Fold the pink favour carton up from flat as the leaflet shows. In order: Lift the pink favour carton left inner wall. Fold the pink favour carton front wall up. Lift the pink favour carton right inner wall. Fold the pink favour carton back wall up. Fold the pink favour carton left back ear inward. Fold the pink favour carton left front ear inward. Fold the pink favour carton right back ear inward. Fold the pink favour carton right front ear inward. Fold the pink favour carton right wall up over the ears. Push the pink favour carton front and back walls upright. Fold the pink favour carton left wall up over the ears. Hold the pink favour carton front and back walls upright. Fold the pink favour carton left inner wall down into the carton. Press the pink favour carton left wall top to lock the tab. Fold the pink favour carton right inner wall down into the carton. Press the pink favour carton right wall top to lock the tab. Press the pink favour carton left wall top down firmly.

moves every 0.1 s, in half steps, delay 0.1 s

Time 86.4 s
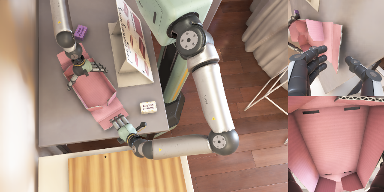C567 R454812403516598488582493557126t500398625i523598631m500602629r477602629e426713477 L497811345457564563536577447040t500530645i523472647m500472646r477472646e586712304

Ri500505496 L501498503
Ri500504497 L497502510
Ri500504497 L491512525500498500500
Ri500504497 L485512537
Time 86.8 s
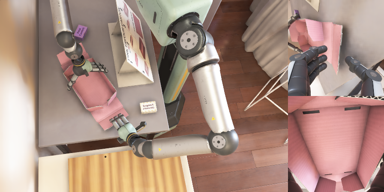C567 R454812402516598488582494557126t500398625i523604628m500602629r477602629e426713477 L496813348456564563537577447040t500530645i523472647m500472646r477472646e585713304

Ri500502498 L478502542e477512497
Rt500501501 L475484539503500504500
Ri500498501 L480468530508500506500
L485460528511500508500
